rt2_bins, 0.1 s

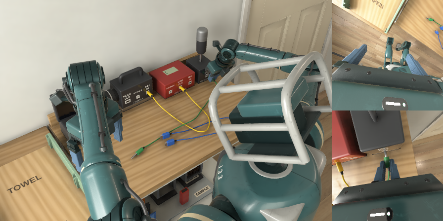R 496 -546 38, 39 -14 -91, -33 -94 1, 13. L 347 231 360, 0 0 -100, 0 -100 0, 110. Base. Camera -124 591 988, 46 -59 -66, -80 -60 -1

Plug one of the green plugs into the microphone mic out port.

0 130 127 128 128 128 128 255 128 128 128 128 128 128 0 128 128 128
